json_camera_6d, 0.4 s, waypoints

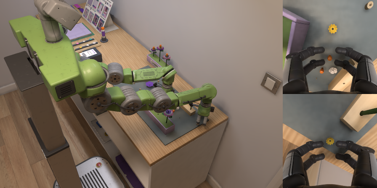R 364 163 1511, 3 71 71, 32 -68 67, 27, tips 19 -22 131, 18 22 131, -18 21 131, -18 -21 131. L 154 59 1605, 0 72 69, 52 -59 62, 24, tips 18 20 131, 18 -20 130, -18 -20 131, -18 19 130. Base. Camera 1180, 0 -72 -69
{"right": {"position": [0.364, 0.163, 1.511], "rotation": [-0.949, -0.205, 0.241, 0.316, -0.676, 0.666], "gripper": 0.027, "thumb": [0.019, -0.022, 0.131], "index": [0.018, 0.022, 0.131], "middle": [-0.018, 0.021, 0.131], "ring": [-0.018, -0.021, 0.131]}, "left": {"position": [0.154, 0.059, 1.605], "rotation": [-0.855, -0.363, 0.371, 0.519, -0.593, 0.616], "gripper": 0.024, "thumb": [0.018, 0.020, 0.131], "index": [0.018, -0.020, 0.130], "middle": [-0.018, -0.020, 0.131], "ring": [-0.018, 0.019, 0.130]}, "base": [0.000, 0.000, 0.000]}

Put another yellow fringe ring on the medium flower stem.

{"right": {"position": [0.365, 0.164, 1.513], "rotation": [-0.948, -0.206, 0.241, 0.316, -0.675, 0.666], "gripper": 0.028, "thumb": [0.019, -0.022, 0.131], "index": [0.018, 0.022, 0.131], "middle": [-0.018, 0.022, 0.131], "ring": [-0.018, -0.021, 0.131]}, "left": {"position": [0.155, 0.063, 1.609], "rotation": [-0.855, -0.363, 0.371, 0.519, -0.592, 0.616], "gripper": 0.024, "thumb": [0.018, 0.019, 0.130], "index": [0.018, -0.021, 0.130], "middle": [-0.018, -0.020, 0.131], "ring": [-0.018, 0.020, 0.130]}, "base": [0.000, 0.000, 0.000]}
